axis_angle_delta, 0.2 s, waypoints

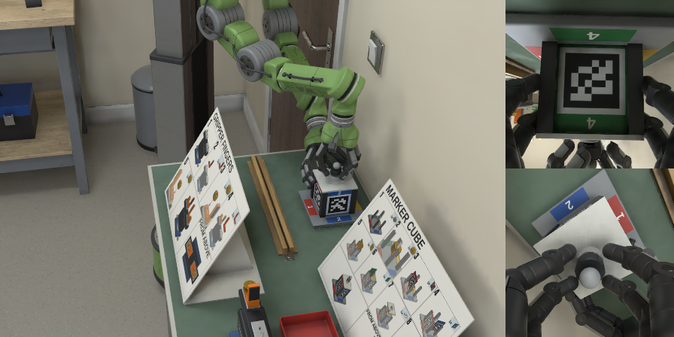R 486 -428 931, 0 0 -100, -100 4 0, 24, tips 19 -20 146, 18 20 146, -18 20 147, -18 -20 146. L 466 -396 869, 42 -75 -50, 87 49 0, 91, tips 18 55 148, 18 -52 147, -18 -48 147, -18 50 147. Base. Camera 697 -1882 2025, -23 76 -60, 95 30 2

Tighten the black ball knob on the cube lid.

right position: -0.1 0.0 0.0; rotation: 0.00 0.00 1.00 48.8; gripper: 2.5; thumb: 0.0 0.0 0.0; index: 0.0 0.1 0.0; middle: 0.0 0.0 0.0; ring: 0.0 0.0 0.0
left position: 0.0 0.1 0.1; rotation: 0.94 -0.33 0.04 0.5; gripper: 7.6; thumb: 0.0 -1.0 0.1; index: 0.0 2.0 -0.1; middle: 0.0 1.6 -0.1; ring: 0.0 -1.9 -0.1
base: -0.1 0.0 0.0
